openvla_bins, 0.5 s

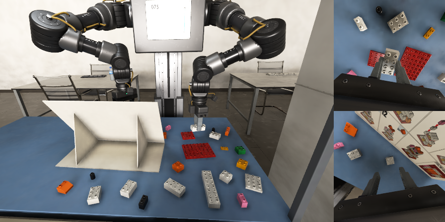R -198 10 780, 3 92 39, -70 29 -65, 52. L 149 74 755, 2 92 39, 17 38 -91, 30. Base. Camera 436, -2 -92 -38

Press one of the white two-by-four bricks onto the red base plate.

128 128 128 128 128 128 121 122 164 69 128 141 133 1 128 128 128
